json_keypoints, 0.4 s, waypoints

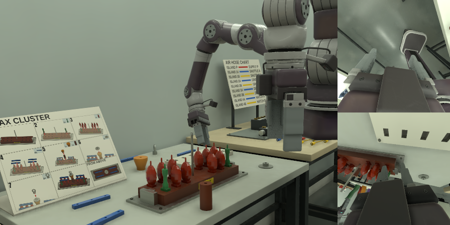R 329 -372 926, -15 46 -87, -53 -79 -32, 37. L 240 408 1093, 1 -1 -100, 0 -100 1, 94. Base. Camera 425 1041 1222, 3 -99 -12, -100 -3 -3
{"right": {"points": [347.6, -426.7, 1030.6, 344.3, -349.3, 934.7, 314.3, -393.8, 916.5]}, "left": {"points": [239.4, 409.2, 1213.0, 240.1, 351.3, 1093.5, 240.2, 465.3, 1092.6]}, "base": [0.0, 0.0, 0.000]}

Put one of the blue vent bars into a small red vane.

{"right": {"points": [358.3, -483.6, 1017.8, 352.4, -416.8, 914.3, 346.9, -470.1, 895.8]}, "left": {"points": [239.4, 409.0, 1213.0, 240.1, 351.2, 1093.4, 240.1, 465.2, 1092.6]}}
